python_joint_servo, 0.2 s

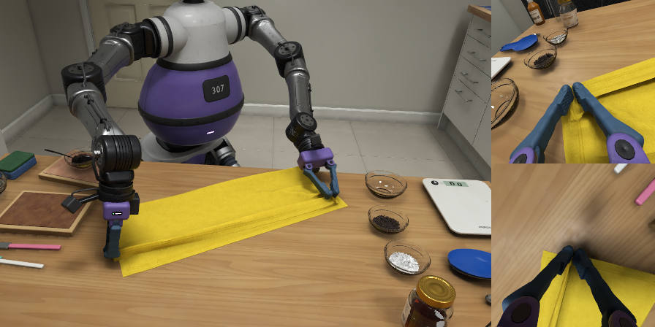R joints 85 48 -89 40 75 -79 -77, 614 -613 776, 9 -26 -96, -93 31 -17, 2. L joints 81 -15 -117 29 -141 21 76, 772 -105 777, 84 -33 -42, -37 -93 0, 2. Torso joints 82. Camera 1231 -802 1356, -64 56 -53, 65 76 2
right.servo_j([1.485, 0.846, -1.546, 0.704, 1.313, -1.383, -1.339])
right.gripper.move(0.002)
left.servo_j([1.420, -0.263, -2.036, 0.500, -2.457, 0.359, 1.333])
left.gripper.move(0.002)
torso.move(0.082)

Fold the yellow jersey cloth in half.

right.servo_j([1.479, 0.886, -1.547, 0.775, 1.310, -1.386, -1.308])
right.gripper.move(0.006)
left.servo_j([1.437, -0.212, -2.035, 0.605, -2.550, 0.388, 1.428])
left.gripper.move(0.005)
